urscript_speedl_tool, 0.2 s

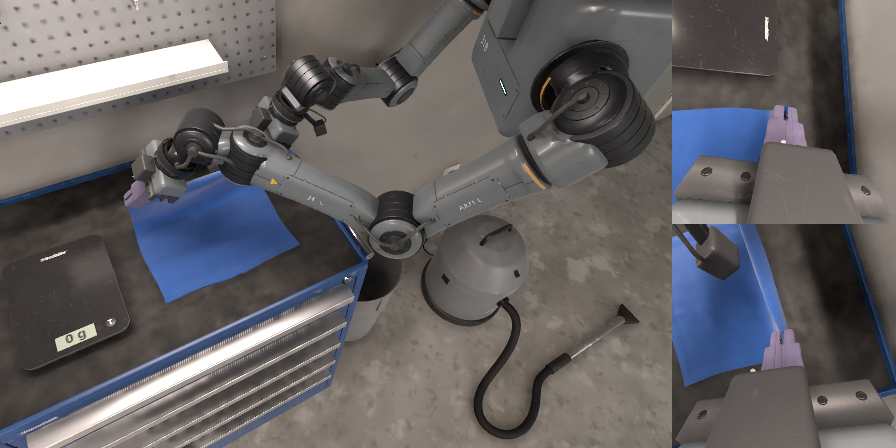R -112 666 642, -55 82 -17, -41 -8 91, 3. L -305 667 517, -66 75 -7, -34 -21 92, 3. Camera 1718, 8 80 59, 100 -10 0

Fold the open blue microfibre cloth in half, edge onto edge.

speedl(in_tool([0.027, -0.125, -0.072, -0.11, 0.03, -0.06]), a=5) # right
rq_move(255) # right
speedl(in_tool([0.036, -0.116, -0.082, 0.00, 0.00, 0.00]), a=5) # left
rq_move(247) # left
